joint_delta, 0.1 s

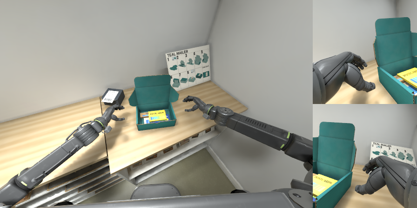R joints 36 68 -62 109 165 4 -63, 533 -201 974, 32 65 -69, 88 6 46, 44, tips 13 11 104, 17 67 105, 3 68 105, -10 67 102, -23 69 92. L joints 4 55 -28 124 4 -27 82, 495 168 973, 43 -58 -69, -88 -11 -46, 48, tips 13 -7 105, 18 -67 105, 3 -68 105, -11 -67 102, -24 -69 92. Torso joints 775. Base. Head -3 48. Camera 131 -4 1444, 67 -3 -74, -5 -100 0

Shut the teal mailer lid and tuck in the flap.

R669513345443513411639496t500504500i500498500m500498500r500500500l500500500 L592565442457669562519494t500497500i500502500m500502500r500500500l500500500 B500500500 E499500
